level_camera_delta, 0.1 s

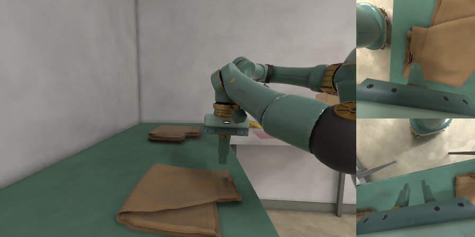R 249 115 779, 0 100 0, -12 0 -99, 30. L 120 178 520, -4 100 5, -99 -4 13, 0. Base. Camera 259, 0 12 99, 100 1 0

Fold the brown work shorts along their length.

R500500500500500500500 L495511500499499498501 B500500500
